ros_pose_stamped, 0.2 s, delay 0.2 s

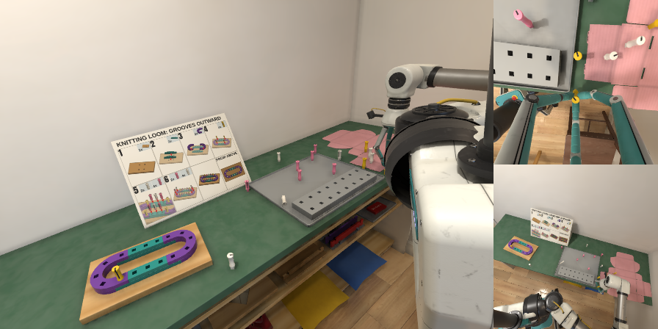R 113 -585 857, 0 0 -100, -77 -64 0, 7, tips 0 -11 198, 9 5 198, -8 5 199. Base. Camera 159 288 1271, 48 -76 -44, -87 -49 -11
pose: {position: {x: 0.1135, y: -0.5846, z: 0.8569}, orientation: {x: -0.906, y: 0.423, z: 0.001, w: 0.002}}
gripper: {position: 0.0074}
thumb: {thumb_x: 0.0000, thumb_y: -0.0105, thumb_z: 0.1984}
index: {index_x: 0.0087, index_y: 0.0053, index_z: 0.1985}
middle: {middle_x: -0.0084, middle_y: 0.0049, middle_z: 0.1988}
base: {forward: 0.0000, left: 0.0000, turn_left: 0.000}

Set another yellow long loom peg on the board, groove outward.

pose: {position: {x: 0.1733, y: -0.5150, z: 0.8989}, orientation: {x: -0.887, y: 0.462, z: 0.000, w: 0.001}}
gripper: {position: 0.0000}
thumb: {thumb_x: 0.0000, thumb_y: -0.0037, thumb_z: 0.1963}
index: {index_x: -0.0010, index_y: -0.0002, index_z: 0.1945}
middle: {middle_x: 0.0015, middle_y: -0.0003, middle_z: 0.1949}
base: {forward: 0.0000, left: -0.0001, turn_left: 0.000}
